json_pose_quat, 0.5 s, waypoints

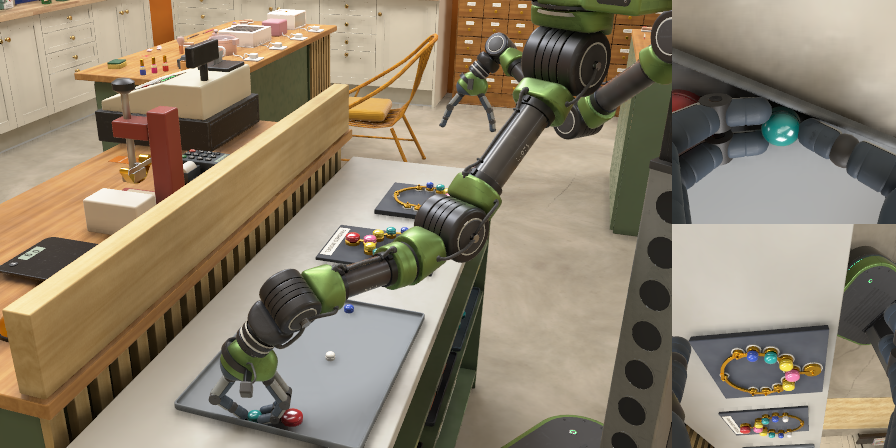R 700 -230 992, -14 22 -97, -84 -54 0, 126, tips 0 -75 146, 12 74 147, -12 74 147. L 132 887 825, -1 -1 -100, 65 76 -2, 16, tips 0 17 128, 12 -16 130, -12 -16 131. Base. Camera -712 1380 1608, 72 -57 -41, -62 -79 0
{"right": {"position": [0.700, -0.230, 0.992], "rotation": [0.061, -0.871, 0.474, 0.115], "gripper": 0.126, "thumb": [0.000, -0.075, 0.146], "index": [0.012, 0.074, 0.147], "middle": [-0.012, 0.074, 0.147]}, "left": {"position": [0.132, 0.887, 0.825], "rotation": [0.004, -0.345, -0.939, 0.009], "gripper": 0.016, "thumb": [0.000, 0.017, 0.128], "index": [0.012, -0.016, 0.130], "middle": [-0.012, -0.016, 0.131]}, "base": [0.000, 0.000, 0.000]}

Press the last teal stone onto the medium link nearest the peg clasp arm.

{"right": {"position": [0.700, -0.229, 0.992], "rotation": [0.062, -0.871, 0.474, 0.116]}, "left": {"position": [0.141, 0.875, 0.827], "rotation": [0.004, -0.345, -0.938, 0.012], "gripper": 0.001, "thumb": [0.000, 0.014, 0.128], "index": [0.012, -0.014, 0.130], "middle": [-0.012, -0.013, 0.130]}}
